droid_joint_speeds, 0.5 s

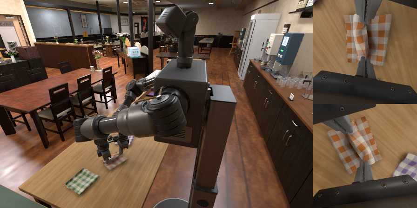R joints 66 12 -117 89 -50 -31 115, 447 -83 37, 17 8 -98, 73 -68 7, 2. L joints 68 -4 -118 60 -52 -5 23, 502 7 34, 1 -9 -100, -73 68 -7, 3. Torso joints 916. Base. Camera -3 654 841, 23 -86 -45, -97 -26 0

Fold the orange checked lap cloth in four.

[-0.02, 0.00, -0.01, -0.03, 0.03, 0.00, -0.04, 1.00, -0.03, -0.02, -0.01, -0.06, 0.02, 0.02, -0.03, 0.95, 0.000, 0.000, 0.000, 0.000]
